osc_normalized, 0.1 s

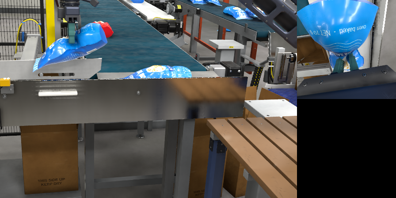R 576 720 159, 0 0 -100, -100 -9 0, 16. Camera -868 770 452, 92 -22 -34, -22 -98 5

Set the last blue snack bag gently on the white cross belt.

[-0.035, 0.029, -0.133, -0.001, 0.000, -0.012, 0.78]
